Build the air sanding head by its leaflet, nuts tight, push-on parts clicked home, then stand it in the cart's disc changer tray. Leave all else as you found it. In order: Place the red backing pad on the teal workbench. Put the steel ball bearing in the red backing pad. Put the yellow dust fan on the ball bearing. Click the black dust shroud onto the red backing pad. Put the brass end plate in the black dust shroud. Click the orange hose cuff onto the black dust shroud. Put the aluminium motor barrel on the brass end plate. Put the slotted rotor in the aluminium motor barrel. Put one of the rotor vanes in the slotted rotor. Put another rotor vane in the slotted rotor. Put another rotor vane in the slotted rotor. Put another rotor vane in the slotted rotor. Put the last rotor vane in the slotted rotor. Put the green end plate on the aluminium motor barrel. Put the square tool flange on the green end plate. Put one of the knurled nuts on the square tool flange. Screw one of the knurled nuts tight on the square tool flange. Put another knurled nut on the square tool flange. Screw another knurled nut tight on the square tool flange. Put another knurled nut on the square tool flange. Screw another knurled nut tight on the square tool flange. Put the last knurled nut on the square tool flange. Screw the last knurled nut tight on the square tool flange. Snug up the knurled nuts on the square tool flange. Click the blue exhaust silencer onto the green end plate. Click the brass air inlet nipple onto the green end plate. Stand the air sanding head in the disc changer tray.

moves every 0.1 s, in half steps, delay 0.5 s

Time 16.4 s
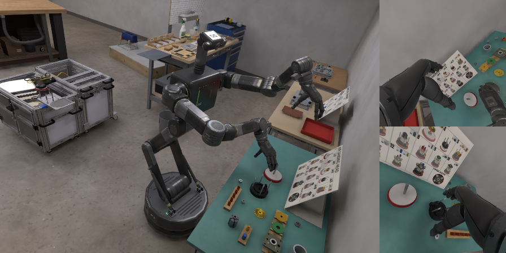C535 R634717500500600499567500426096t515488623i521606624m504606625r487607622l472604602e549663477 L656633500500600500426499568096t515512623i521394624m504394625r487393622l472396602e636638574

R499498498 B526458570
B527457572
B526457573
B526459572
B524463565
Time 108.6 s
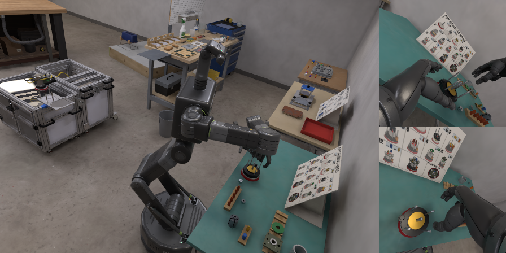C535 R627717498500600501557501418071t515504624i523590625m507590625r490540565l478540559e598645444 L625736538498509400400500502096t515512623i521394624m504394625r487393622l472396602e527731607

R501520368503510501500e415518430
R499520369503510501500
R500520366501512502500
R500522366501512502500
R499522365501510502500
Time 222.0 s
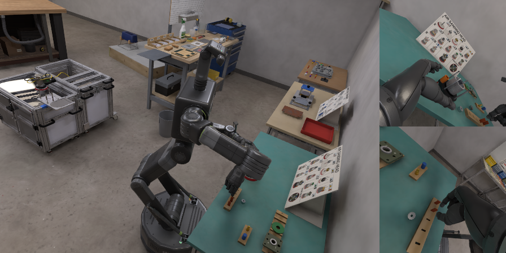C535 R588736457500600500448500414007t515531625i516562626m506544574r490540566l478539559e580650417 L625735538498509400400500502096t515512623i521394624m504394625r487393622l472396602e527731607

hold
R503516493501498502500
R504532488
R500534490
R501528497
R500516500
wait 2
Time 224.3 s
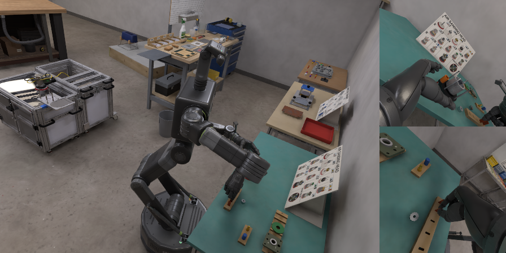C535 R588744455500600501449500414000t515541624i518553626m506544572r490540564l479539558e581655418 L625735538498509400400500502096t515512623i521394624m504394625r487393622l472396602e527731607

R501496502m500500497r500501497l500501498
R501482502
R502468503498496501500t503520491m500500497l500501498
R510464515499480503500
R520466532499462503500m500501498r500501499l500501499
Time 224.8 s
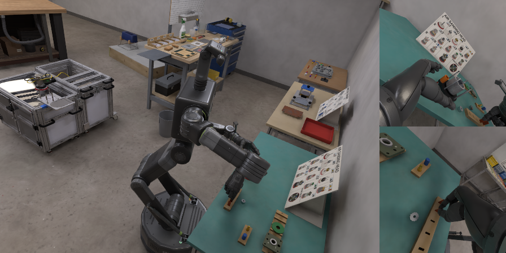C535 R589744455500600501449500414000t515541624i517553625m506544567r490540560l479540554e581655418 L625735538498509400400500502096t515512623i521394624m504394625r487393622l472396602e527731607

R529466548498444504500
R534466559496430505500
R537466564496424505500t504520492r499501499e544462564
R538466566496422505500
R536464563496424505500
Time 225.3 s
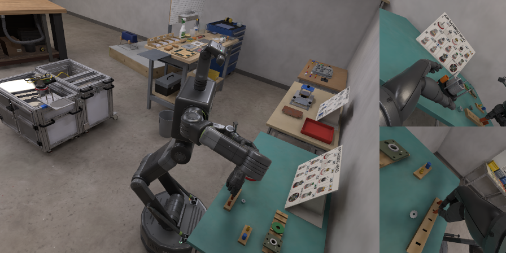C535 R590738457499600500458500409000t515541624i517553625m506544563r490541557l478541552e581652418 L625735538498509400400501502096t515512623i521394624m504394625r487393622l472396602e527731607

R536462563495422503500
R536462563494422502500
R536466565494422502500
R533466565496422501500
R532466563496424501500e497472514
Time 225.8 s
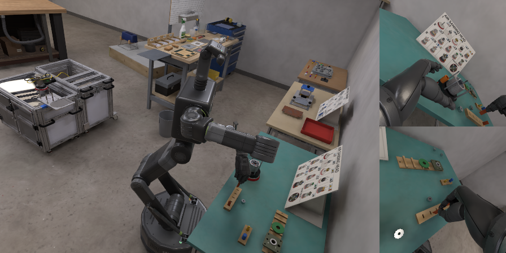C535 R599729473495600495522496402000t515541624i517553625m506545563r490543556l478542551e592644433 L625735538498509400400500502096t515512623i521394624m504394625r487393622l472396602e527730607

R534464564494422499500e494482495
R535466561494424499500
R535464561496424498500
R535464561498422497500
R535470561497422495500
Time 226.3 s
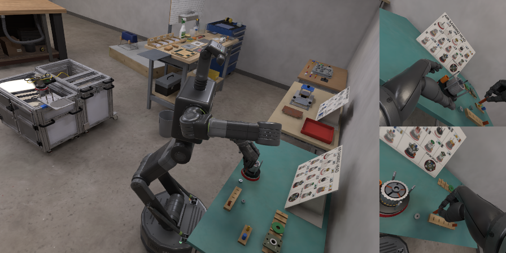C535 R608720490500599487581493441000t515541624i517553625m506545563r489543556l478542551e595633445 L625735538498509400400500502096t515512623i521394624m504394625r487393622l472396602e527731607

R533480558497424495500
R528506551499434496500
R523532540501448497500
R513544523502470499500
R503540505t505520492e512530499
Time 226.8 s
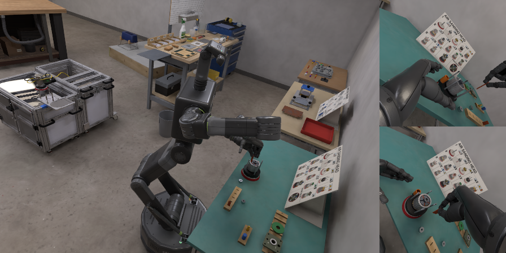C535 R618711507511598486599490508000t515541624i517553625m506545563r489543556l478542551e593626444 L625735538498509400400500502096t515512623i521394624m504394625r487393622l472396602e527731607

R501524497
R501508497
hold
hold
hold
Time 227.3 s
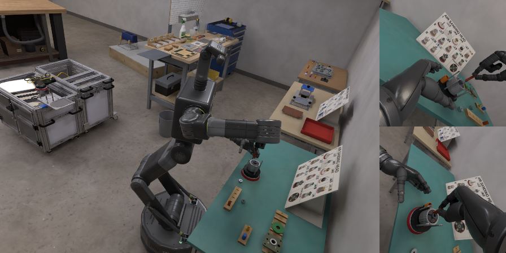C535 R623716518520598491585488552000t515541624i517553625m506545563r489543556l478542551e593628442 L625735538498509400400500502096t515512623i521394624m504394625r487393622l472396602e527731607

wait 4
R499504498500498500500
R498508497502496499500
R498512494
R502512492
hold
hold
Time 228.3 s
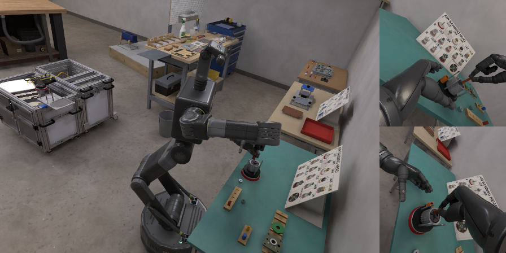C535 R623718518520598491585487551000t515541624i517553625m506545563r489543556l478542551e594631442 L625735538498509400400500502096t515512623i521394624m504394625r487393622l472396602e527731607

hold
hold
R503510493
hold
hold
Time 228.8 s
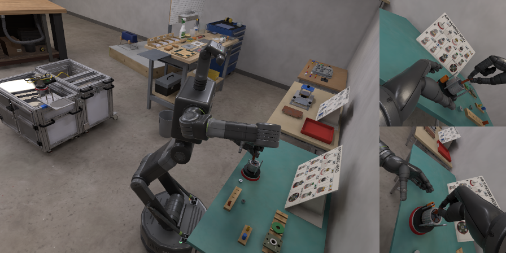C535 R623719518521598493584486553000t515541624i517553625m506545563r489543556l478542551e593633441 L625735538498509400400501502096t515512623i521394624m504394625r487393622l472396602e527731607

R506516488502500503500
R506524484506500505500t506520492e495532472
R506526484506500505500e494542467
R505518489503500505500e496536476
Re499518491
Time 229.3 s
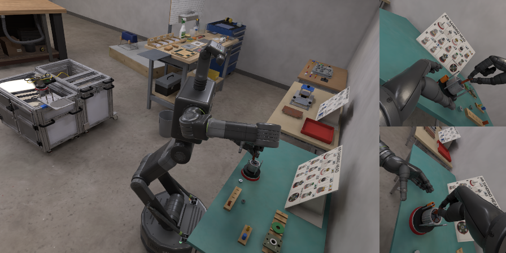C535 R623719518521598493584486553000t515541624i517553625m506545563r489543556l478542551e594633441 L625735538498509400400501502096t515512623i521394624m504394625r487393622l472396602e527731607

Rt502520491
hold
hold
hold
hold
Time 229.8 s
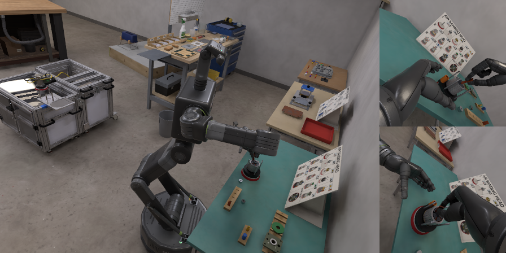C535 R623722517518598497583487553000t518541624i517553625m506545563r489543556l478542551e593639436 L625735538498509400400500502096t515512623i521394624m504394625r487393622l472396602e527731607

hold
R503504493
R503500493
R504496495
R504494495
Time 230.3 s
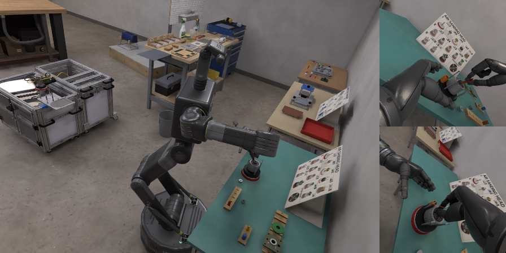C535 R623722517518598497584487553000t517541624i517553625m506545563r489543556l478542551e592639436 L625735538498509400400501502096t515512623i521394624m504394625r487393622l472396602e527731607

hold
Rt501520492
hold
hold
hold
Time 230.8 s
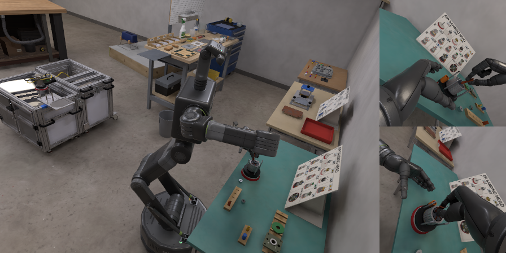C535 R624722516517598496584487553000t517541624i517553625m506545563r489543556l478542551e592638435 L625735538498509400400500502096t515512623i521394624m504394625r487393622l472396602e527731607

hold
hold
R500498500505498504500
R500498500510498510500
R502498499512498514500
R504496499511498512500
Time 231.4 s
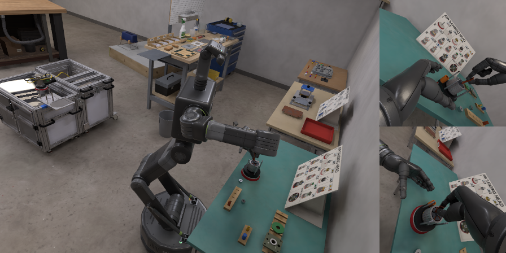C535 R624721516517598496584487553000t517541624i517553625m506545562r489543556l478542551e592638435 L625735538498509400400500502096t515512623i521394624m504394625r487393622l472396602e527731607

R502496499507498507500
R502498499
R501506497
R502510499
R502508496
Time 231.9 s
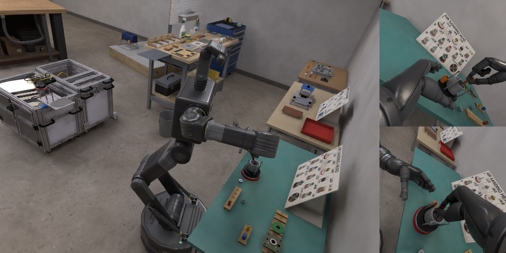C535 R624721516510599503584490553000t517541624i517553625m506545562r489543556l478542551e591638433 L625735538498509400400500502096t515512623i521394624m504394625r487393622l472396602e527731607

R502506496
R502504496t500520492i504478490
R502502496
hold
hold
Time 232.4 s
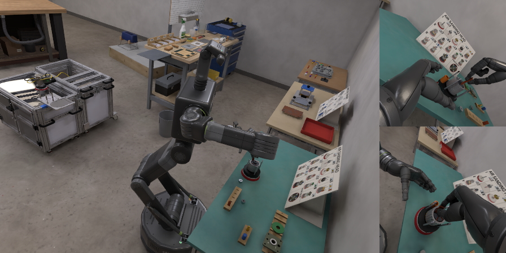C535 R624722516508600505584491554000t517541624i517553625m506545562r489543556l478542551e590638432 L625735538498509400400500502096t515512623i521394624m504394625r487393622l472396602e527731607

hold
hold
hold
hold
R501498502495500496500
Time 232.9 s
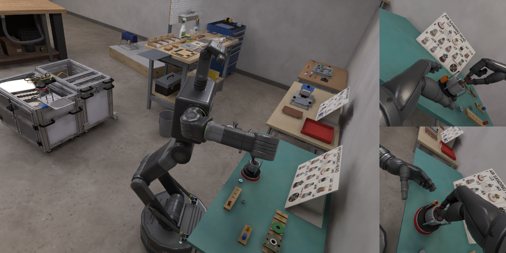C535 R625723516508600505584490554000t517540624i516552625m506545562r489543556l478542551e590639431 L625735538498509400400500502096t515512623i521394624m504394625r487393622l472396602e527731607

R499498503493500493500
R499500503494500495500
R500504500
R501506497
R501508497501500502500
Rt499520492
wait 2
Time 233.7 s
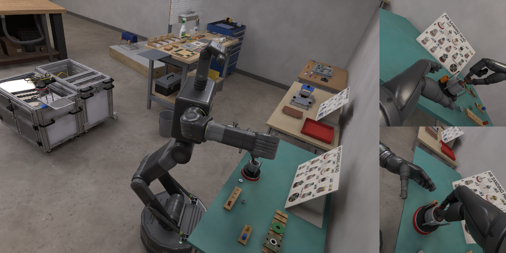C535 R625723516511599501584490554000t517540624i516552625m506545562r489543556l478542551e591639433 L625735538498509400400500502096t515512623i521394624m504394625r487393622l472396602e527731607

hold
hold
hold
R499502498
R500496500
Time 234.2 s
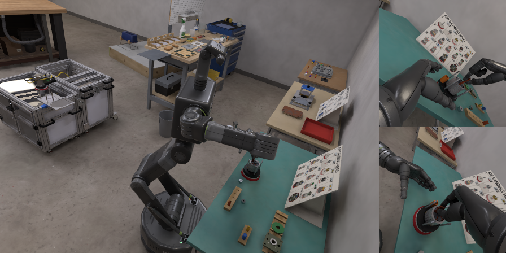C535 R625724516511599502584490554000t516540624i516553626m506545562r489543556l478542551e591640433 L625735538498509400400501502096t515512623i521394624m504394625r487393622l472396602e527730607

R502496499
R502494499
hold
R498496497
hold
hold
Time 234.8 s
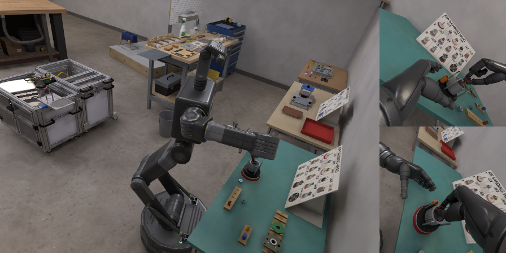C535 R625723516511599502584490554000t516540624i516553626m506545562r489543556l478542551e591639433 L625735538498509400400500502096t515512623i521394624m504394625r487393622l472396602e527731607

hold
hold
hold
hold
hold
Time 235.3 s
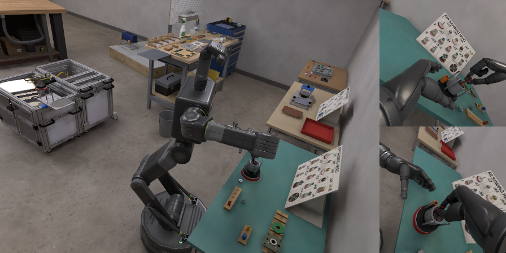C535 R624723516511599502584490554000t516540624i516553626m506545562r489543556l478542551e591639433 L625735538498509400400500502096t515512623i521394624m504394625r487393622l472396602e527731607

hold
hold
hold
R499500498
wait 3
R500500500492500496500
R497500502485500493500
R498500504488500494500
R500502500
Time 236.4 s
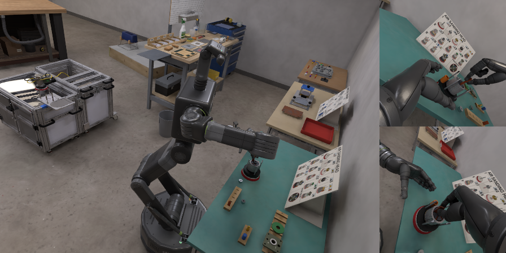C535 R624723516511599502584490554000t516540624i516553626m506545562r489543556l478542551e591639433 L625735538498509400400500502096t515512623i521394624m504394625r487393622l472396602e527731607

R502504499
R501504497
R501506497
R501508497501500502500
hold
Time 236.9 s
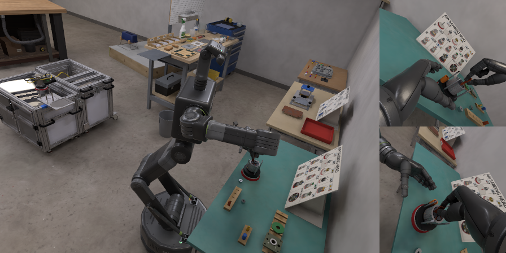C535 R624723516514599494583491555000t516540624i516552626m506545562r489543556l478542551e593638436 L625735538498509400400500502096t515512623i521394624m504394625r487393622l472396602e527731607

hold
hold
hold
hold
R501502497
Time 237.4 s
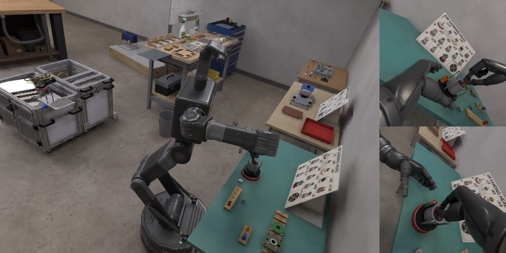C535 R624724516514599495583491555000t515541624i516553626m506545562r489543556l478542551e593639436 L625735538498509400400501502096t515512623i521394624m504394625r487393622l472396602e527730607

R501498497
R501496497
hold
R500496500
hold
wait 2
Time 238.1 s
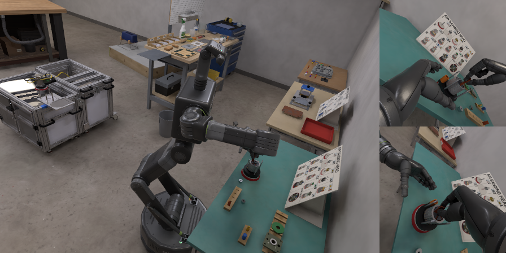C535 R624723516514599495583491555000t515541624i516553626m506545562r489543556l478542551e593638436 L625735538498509400400500502096t515512623i521394624m504394625r487393622l472396602e527731607

hold
hold
hold
R502498499
R504498502
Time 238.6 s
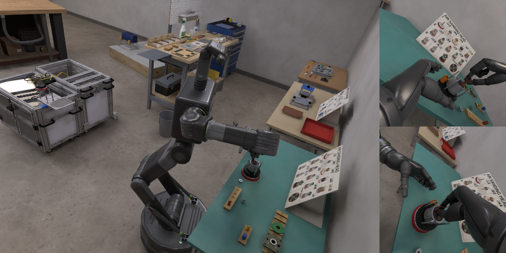C535 R624723516514599495583491555000t515540624i516553626m506545562r489543556l478542551e593638436 L625735538498509400400500502096t515512623i521394624m504394625r487393622l472396602e527731607

Rt499520491
hold
hold
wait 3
R500500500
R498500501
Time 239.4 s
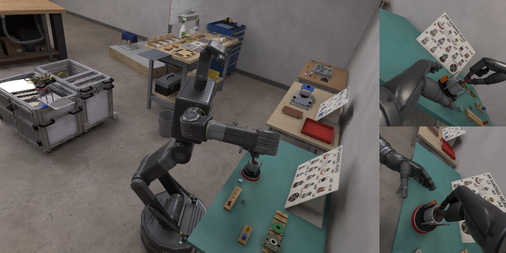C535 R624723517514599495583491555000t515541624i516553626m506545562r489543556l478542551e593638437 L625735538498509400400500502096t515512623i521394624m504394625r487393622l472396602e527731607

hold
hold
hold
hold
hold
hold
